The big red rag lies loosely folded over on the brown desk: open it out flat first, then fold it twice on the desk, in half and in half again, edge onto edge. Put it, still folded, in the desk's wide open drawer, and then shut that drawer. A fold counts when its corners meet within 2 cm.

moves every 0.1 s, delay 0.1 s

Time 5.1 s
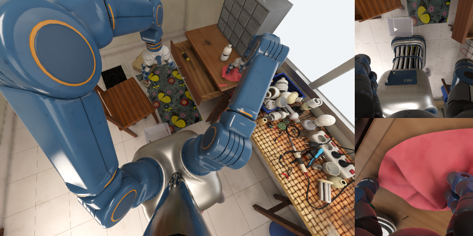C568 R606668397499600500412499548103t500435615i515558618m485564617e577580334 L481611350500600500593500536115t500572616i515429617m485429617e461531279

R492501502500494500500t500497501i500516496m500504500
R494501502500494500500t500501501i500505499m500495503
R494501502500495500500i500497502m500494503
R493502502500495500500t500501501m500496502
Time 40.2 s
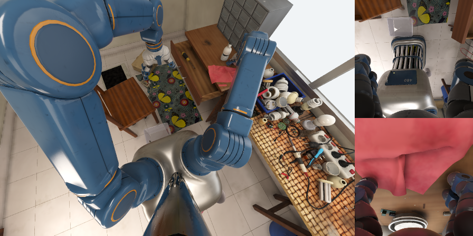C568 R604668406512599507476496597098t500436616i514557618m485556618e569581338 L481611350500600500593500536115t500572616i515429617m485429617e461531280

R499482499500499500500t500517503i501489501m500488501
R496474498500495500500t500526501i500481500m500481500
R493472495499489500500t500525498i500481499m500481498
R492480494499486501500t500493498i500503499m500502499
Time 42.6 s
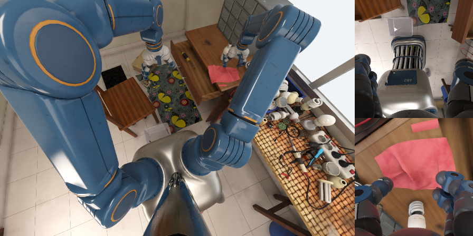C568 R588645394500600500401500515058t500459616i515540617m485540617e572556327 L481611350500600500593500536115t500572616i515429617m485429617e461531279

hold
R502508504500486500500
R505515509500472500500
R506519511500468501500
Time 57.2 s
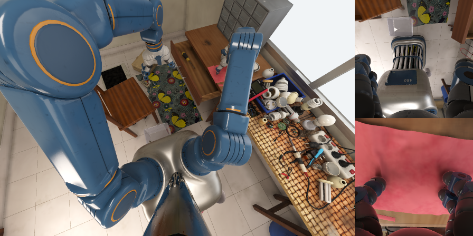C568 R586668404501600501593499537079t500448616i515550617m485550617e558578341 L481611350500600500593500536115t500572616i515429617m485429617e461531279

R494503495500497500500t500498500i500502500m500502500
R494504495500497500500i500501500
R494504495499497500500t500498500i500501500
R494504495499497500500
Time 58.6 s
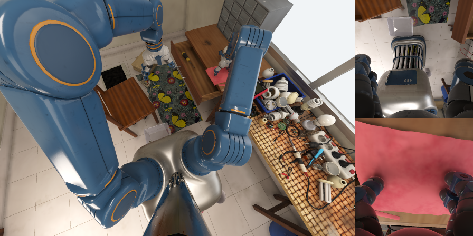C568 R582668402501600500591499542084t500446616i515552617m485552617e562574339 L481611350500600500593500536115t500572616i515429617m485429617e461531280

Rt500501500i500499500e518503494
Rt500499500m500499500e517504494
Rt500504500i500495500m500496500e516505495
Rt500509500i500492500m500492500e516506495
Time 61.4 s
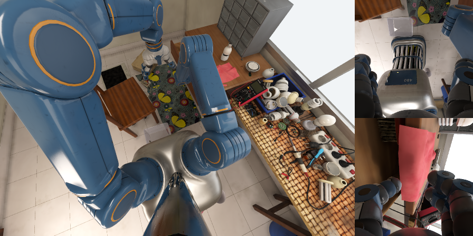C569 R555671390587535534532406512035t500470616i515528617m485528617e519582341 L481611349500600500593500536115t500572616i515429617m485429617e461531279

R515501505
R508500503
hold
hold
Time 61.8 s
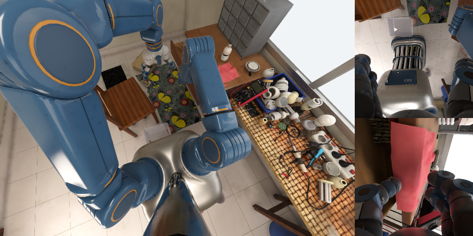C569 R560672392587534534532406512035t500470616i515528617m485528617e521583342 L481611350500600500593500536115t500572616i515429617m485429617e461531279

hold
Rt500503500i500498500m500498500
Rt500505500i500496500m500495500
Ri500496500
Rt500505500i500496500m500495500
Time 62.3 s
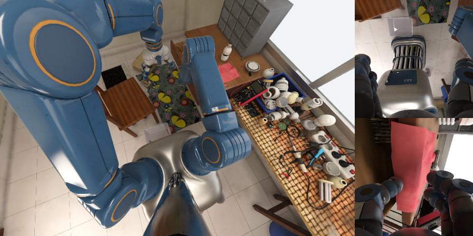C569 R560672392587534535532406512030t500473616i515526617m485526617e521583342 L481611350500600500593500536115t500572616i515429617m485429617e461531279

Rt500505500i500496500m500495500
Rt500505500i500496500m500495500
Rt500505500i500495500m500495500
Rt500505500i500495500m500495500
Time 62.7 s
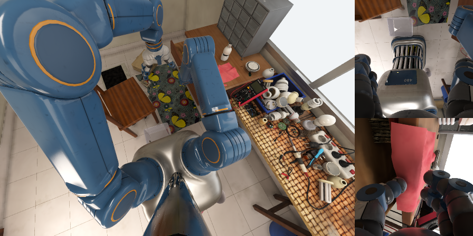C569 R560672392587534535532406512020t500479616i515522617m485521617e521583342 L481611350500600500593500536115t500572616i515429617m485429617e461531279

Rt500505500i500495500m500495500
Rt500505500i500495500m500495500
Rt500505500i500495500m500493502
Rt500505500i500494501m500493502
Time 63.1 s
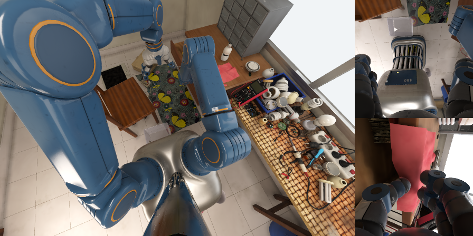C569 R560672392587534535532406512010t500484616i515517618m485516618e521583342 L481611350500600500593500536115t500572616i515429617m485429617e461531279

Rt500506500i500493503m500492501
Rt500506500i500493502m500493499
Rt500506500i500492499m500494498
Rt500506499
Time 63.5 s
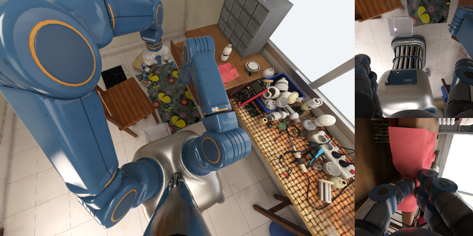C569 R560672392587534535532406512000t500490617i515512621m485510620e521583342 L481611350500600500593500536115t500572616i515429617m485429617e461531279

Rt500505499
Ri500496498
Rt500502499
Rm500501501
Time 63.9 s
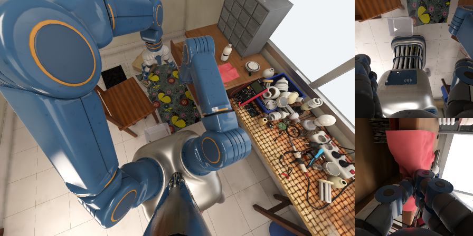C569 R560672392587534535532406513000t500493617i516508620m484508620e521583342 L481611350500600500593500536115t500572616i515429617m485429617e461531279

hold
Rt500504498i499501500
Rt500506497i499498499m500497499
Rt500508495i499496498m500496498
Rt500508495
Rm501496498
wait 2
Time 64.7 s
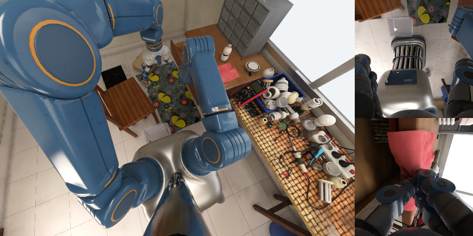C569 R560672392587534534532406512000t500496615i516509620m484508619e521583342 L481611350500600500593500536115t500572616i515429617m485429617e461531279

hold
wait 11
R502495501496501509500
R504490501492501519500
R506487501491500522500
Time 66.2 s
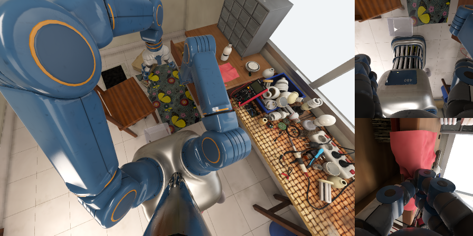C569 R561671392586540533537408515000t500496615i516509620m484508619e523580342 L481611349500600500593500536115t500572616i515429617m485429617e461531279

R507489501491500523500
R506491502491501524500
R506493503491501523500
R507494502491500523500
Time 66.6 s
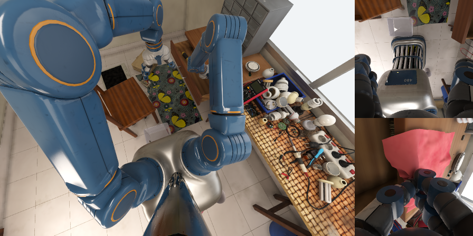C569 R563667393567570525566429525000t500497615i516509620m484507619e539564338 L481611350500600500593500536115t500572616i515429617m485429617e461531279

R507495502491500524500
R507495503491500524500
R508495503491500523500
R508496503491500523500
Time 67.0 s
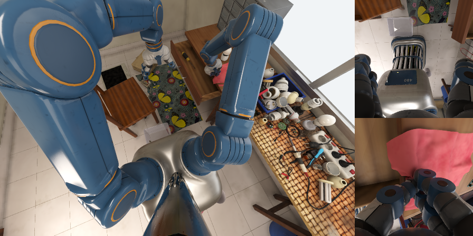C568 R566664394538592514585460533000t500497615i516509620m484507619e557559334 L481611350500600500593500536115t500572616i515429617m485429617e461531279

R508497503491500524500i499495498e542518492
R511497503491500523500e539525494
R515498505491500523500
R520499507491500522500
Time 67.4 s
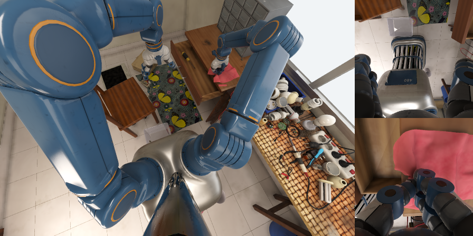C568 R570662396505600501593495536000t500497615i516508620m484507619e574566331 L481611350500600500593500536115t500572616i515429617m485429617e461531279

R523500508492500519500
R524500508497500508500
R523500508502500496500
R523500508504500490500
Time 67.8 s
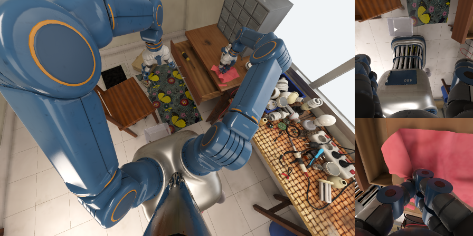C569 R580662399480598492591522535000t500497615i516507619m484507619e581582332 L481611349500600500593500536115t500572616i515429617m485429617e461530279

R523500508505500488500
R524501509505500488500
R523501509504500489500t500502498i499497499
R521501508504500490500t500500498
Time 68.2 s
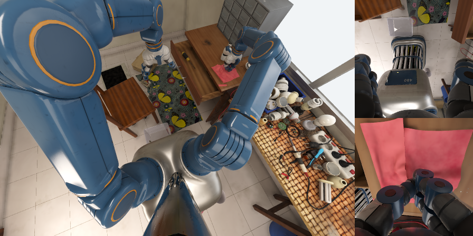C569 R590662403496600499593504536000t500497615i516507619m484507619e580581333 L481611349500600500593500536115t500572616i515429617m485429617e461531279

R518500506503500491500t500501498
R511499504502500495500t500500498i499499499m501498499
Rt500499500i499501501m501501501
hold
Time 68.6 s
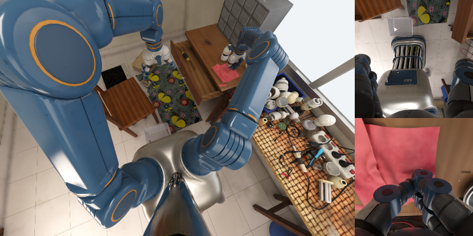C569 R598662406508600503593492536000t500495614i516506618m484506619e579582333 L481611350500600500593500536115t500572616i515429617m485429617e461531279

Rt500499500i499502501
R500500500500499500500
R500500500500492499500t500491503i499509503m501509503
R500499500499484499500t500473505i499524503m501525503
